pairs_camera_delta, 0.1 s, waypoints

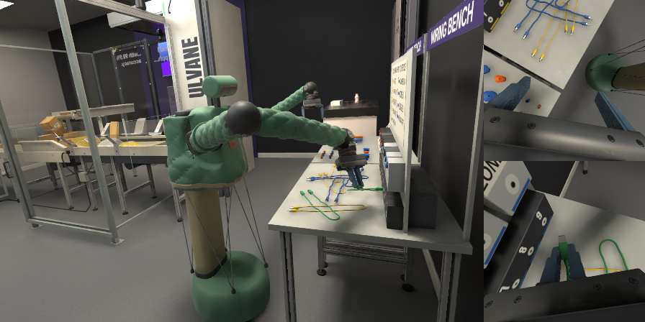R 463 95 1086, 17 92 -36, -98 13 -13, 14. L 475 -289 1815, 4 98 -19, -99 7 13, 110. Base. Camera 1374, -10 -97 -24

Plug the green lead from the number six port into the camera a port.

R: position x=+11 y=-15 z=+8 rotation rx=-0.7 ry=-8.4 rz=-2.2 grip=-14 | L: position x=+0 y=+0 z=+0 rotation rx=+0.2 ry=-0.2 rz=-0.3 | base forward=+0 left=+0 turn_left=+0.0
